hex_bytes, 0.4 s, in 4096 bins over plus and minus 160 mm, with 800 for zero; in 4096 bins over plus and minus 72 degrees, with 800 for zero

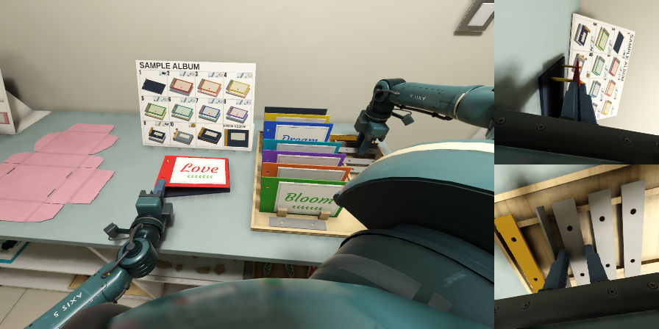R 395 446 541, 0 100 0, -8 0 -100, 27. L -243 434 364, -11 10 99, 14 -98 11, 1. Base. Head -36 44. Camera 486, 0 70 72, 100 0 0

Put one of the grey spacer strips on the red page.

7F87FA669800800800D8D800800800800800800FF0800800800800800
